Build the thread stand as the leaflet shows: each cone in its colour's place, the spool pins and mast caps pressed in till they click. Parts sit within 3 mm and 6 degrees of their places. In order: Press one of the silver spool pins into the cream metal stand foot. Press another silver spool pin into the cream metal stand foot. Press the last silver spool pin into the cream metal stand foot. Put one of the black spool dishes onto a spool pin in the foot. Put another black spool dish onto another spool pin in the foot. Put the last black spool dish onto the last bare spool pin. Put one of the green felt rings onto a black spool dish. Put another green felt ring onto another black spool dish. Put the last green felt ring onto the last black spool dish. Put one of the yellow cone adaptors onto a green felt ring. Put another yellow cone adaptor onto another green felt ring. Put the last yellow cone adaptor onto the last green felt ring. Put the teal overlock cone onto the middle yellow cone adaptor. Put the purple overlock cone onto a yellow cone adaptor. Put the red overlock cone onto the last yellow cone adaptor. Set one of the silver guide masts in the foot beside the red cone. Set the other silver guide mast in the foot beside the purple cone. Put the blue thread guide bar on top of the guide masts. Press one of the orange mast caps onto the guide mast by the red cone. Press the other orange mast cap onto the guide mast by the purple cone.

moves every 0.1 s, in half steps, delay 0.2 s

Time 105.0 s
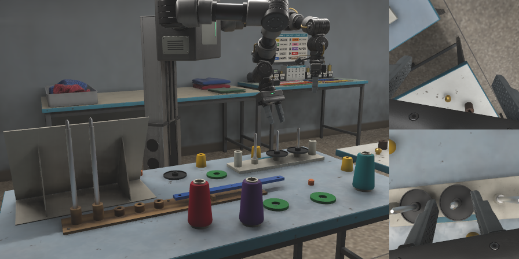C514 R579587611520589459410500457046e574483599 L642568692500600500534500594110e618482744

R446506432500534500500e495500458
R442512437500534502500
R443510439500534500500
R439512443498534500500
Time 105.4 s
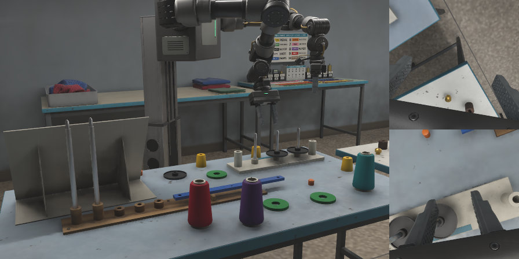C514 R567589597509589456402500481046e572482590 L643568692500600500534500594110e618483744

R437518450498534502500
R433518455500534502500
R430518461500532500500
R427522466500532500500
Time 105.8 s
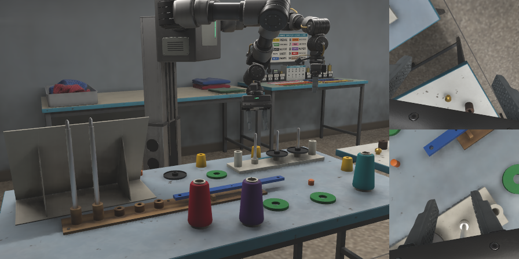C514 R555592588498589455400500503046e569487579 L643568692500600500534500594110e618483744

R424526471500534500500e482530467
R421530477500534500500
R420532485500532500500e473550464
R418534486500534502500e466556457
